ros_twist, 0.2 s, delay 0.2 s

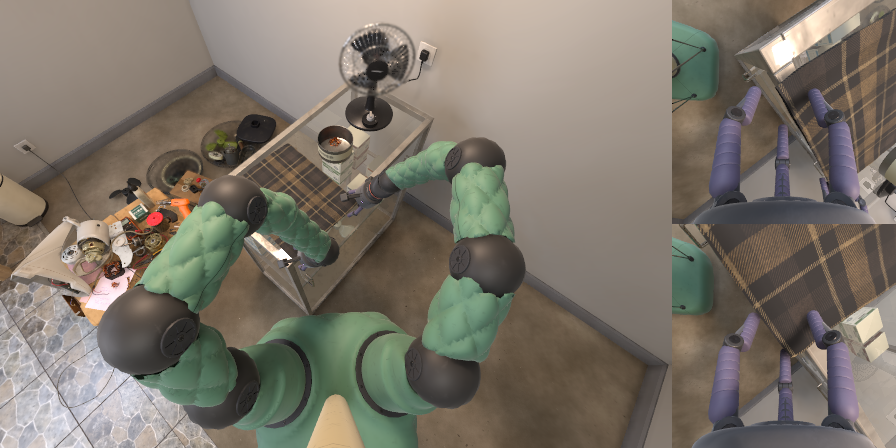R 583 -105 -2, 19 43 -88, 66 61 44, 61. L 400 78 -2, 31 31 -90, 63 63 44, 61. Camera 38 -6 924, 46 -3 -89, -7 -100 0

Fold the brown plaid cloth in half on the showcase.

right_twist: {linear: {x: 0.012, y: 0.012, z: -0.011}, angular: {x: 0.20, y: -0.60, z: -0.10}}
right_gripper: {position: 0.056}
left_twist: {linear: {x: 0.006, y: 0.012, z: -0.014}, angular: {x: 0.38, y: -0.37, z: 0.00}}
left_gripper: {position: 0.057}
